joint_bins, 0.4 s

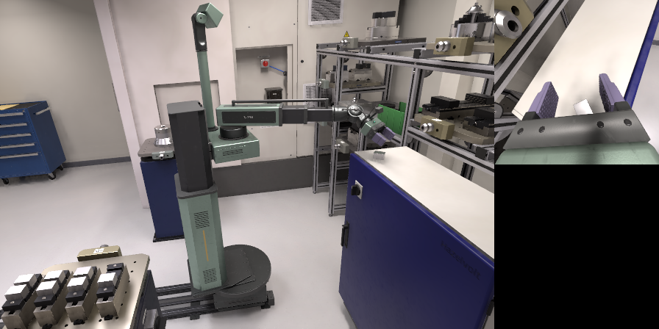R joints 28 99 99 -47 -45 -119, 650 -419 377, 38 -78 -49, -91 -40 -7, 70. Torso joints 753. Base. Camera -262 -1461 836, 23 89 -40, 96 -27 -6

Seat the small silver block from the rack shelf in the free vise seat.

121 154 154 122 34 192 189 129 128 128 128
